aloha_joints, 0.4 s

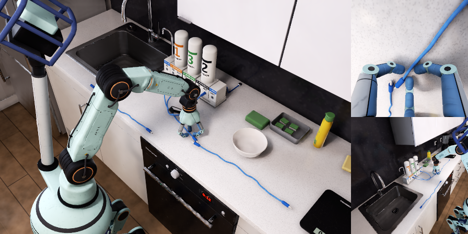R joints 5 15 98 -5 55 -1, 466 -62 912, 0 -9 -100, 100 -2 0, 22, tips 0 -19 132, 16 10 133, -16 9 133. Torso joints 160. Base. Camera -201 -886 2080, 41 58 -71, 81 -58 0
[0.084, 0.262, 1.714, -0.091, 0.966, -0.012, 0.15, 0.000, -0.019, 0.132, 0.016, 0.010, 0.133, -0.016, 0.009, 0.133, 0.160, 0.000, 0.000, 0.000]

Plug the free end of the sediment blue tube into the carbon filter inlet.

[0.084, 0.262, 1.714, -0.091, 0.966, -0.012, 0.08, 0.000, -0.014, 0.132, 0.012, 0.007, 0.133, -0.011, 0.006, 0.133, 0.160, 0.000, 0.000, 0.000]
